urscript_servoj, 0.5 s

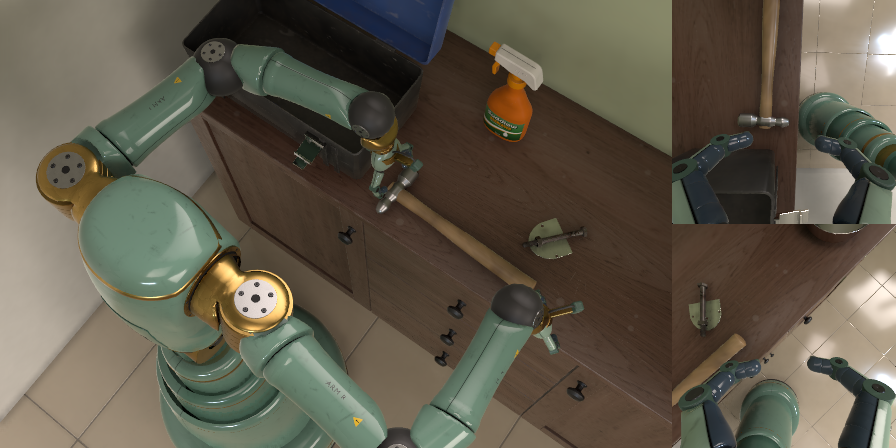R joints 84 106 -78 109 74 -71 138, 309 -499 155, 33 -28 -90, -66 -75 0, 32, tips 0 -22 84, 0 21 85. L joints 97 -6 -85 78 -87 81 -98, 366 -177 163, -1 -26 -97, -100 4 0, 43, tips 0 27 84, 0 -27 85. Torso joints 331. Camera -65 -473 1337, 25 26 -93, 60 -80 -6
servoj([1.4648, 1.8506, -1.3589, 1.9049, 1.2991, -1.2433, 2.4057]) # right
rq_move(157) # right
set_thumb([0.000, -0.022, 0.084]) # right
set_index([0.000, 0.021, 0.085]) # right
servoj([1.7017, -0.0978, -1.4762, 1.3640, -1.5229, 1.4060, -1.7161]) # left
rq_move(123) # left
set_thumb([0.000, 0.027, 0.084]) # left
set_index([0.000, -0.027, 0.085]) # left
set_torso([0.331])

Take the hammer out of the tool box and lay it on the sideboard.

halt
